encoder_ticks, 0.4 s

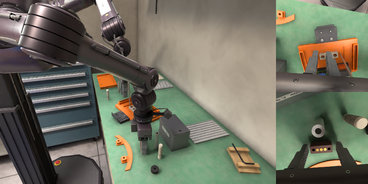R joints 95 51 -125 93 -58 1 -44, 475 -307 842, 0 0 -100, -8 -100 0, 59. L joints 113 -11 -120 86 -57 25 -160, 425 -106 968, 0 0 -100, -21 98 1, 17. Torso joints 772. Base. Camera 373 -787 1329, 15 87 -46, 99 -17 0
3126,2628,621,3109,1388,2059,1547,59,3335,1918,686,3021,1397,2335,232,17,772,0,0,2048

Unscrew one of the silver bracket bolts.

3233,2700,649,3164,1274,2097,1523,59,3335,1918,686,3021,1396,2335,232,17,772,0,0,2048
